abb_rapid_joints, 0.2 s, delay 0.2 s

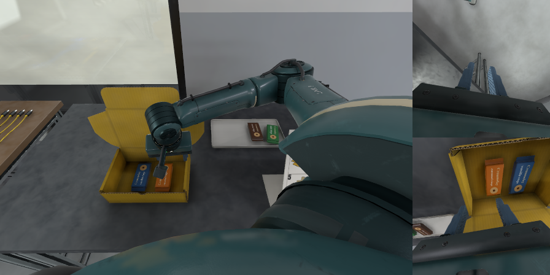R joints 73 49 -89 121 58 -89 106, 419 -199 128, 26 -14 -96, 53 85 2, 60. L joints 103 73 -110 124 89 -82 51, 360 301 184, 0 0 -100, 0 100 0, 30. Torso joints 442. Base. Head -40 46. Camera 91 -52 571, 53 -45 -72, -65 -76 0
T_ROB_R: MoveAbsJ [73.2,48.9,-89.1,121.4,57.6,-89.4,106.1], vmax, fine, tool0;
T_ROB_R: g_MoveTo 59.7;
T_ROB_L: MoveAbsJ [103.1,72.8,-109.8,124.5,89.2,-81.8,50.9], vmax, fine, tool0;
T_ROB_L: g_MoveTo 29.8;
Set_torso [442.1];
Set_base [0.0,0.0,0.0];
Set_head [-40.2,45.8];

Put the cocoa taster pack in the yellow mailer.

T_ROB_R: MoveAbsJ [73.2,76.0,-85.8,129.8,64.5,-78.7,82.2], vmax, fine, tool0;
T_ROB_L: MoveAbsJ [103.0,72.8,-109.8,124.5,89.1,-81.8,51.0], vmax, fine, tool0;
Set_base [-0.1,-0.1,0.0];
Set_head [-40.1,45.8];
